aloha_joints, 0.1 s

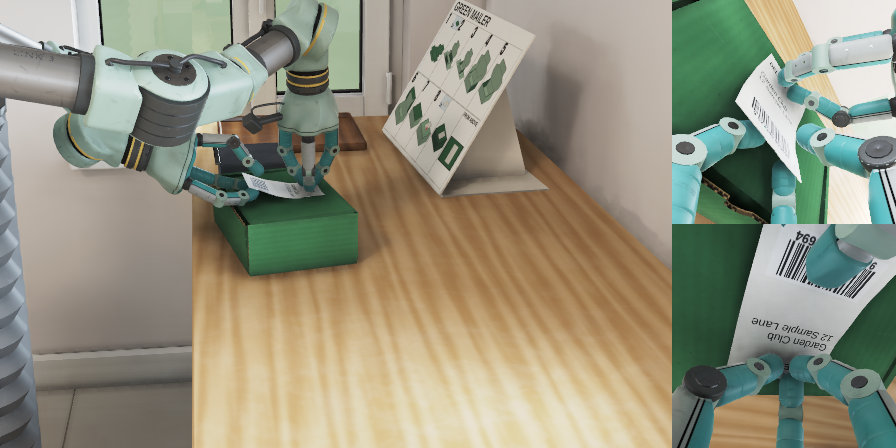R joints 73 5 -59 56 101 -112 6, 632 -4 872, 6 20 -98, 27 94 21, 6, tips 0 -9 146, 8 9 148, -5 10 148. L joints 58 17 -93 117 24 -114 -54, 541 -9 877, 93 -12 -34, 34 -4 94, 25, tips 0 19 147, 20 -11 146, -17 -10 146. Torso joints 331. Base. Camera 237 -1470 1355, 27 90 -34, 96 -29 0
[1.005, 0.305, -1.625, 2.048, 0.423, -1.997, -0.940, 0.17, 0.000, 0.019, 0.147, 0.020, -0.011, 0.146, -0.017, -0.010, 0.146, 1.268, 0.081, -1.038, 0.971, 1.766, -1.950, 0.105, 0.04, 0.000, -0.009, 0.146, 0.008, 0.009, 0.148, -0.005, 0.010, 0.148, 0.331, 0.000, 0.000, 0.000]

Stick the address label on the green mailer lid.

[1.004, 0.305, -1.624, 2.050, 0.424, -2.000, -0.940, 0.16, 0.000, 0.018, 0.146, 0.017, -0.010, 0.146, -0.017, -0.010, 0.147, 1.261, 0.083, -1.039, 0.971, 1.763, -1.946, 0.103, 0.07, 0.000, -0.018, 0.150, 0.006, 0.008, 0.147, -0.004, 0.009, 0.147, 0.331, 0.000, 0.000, 0.000]
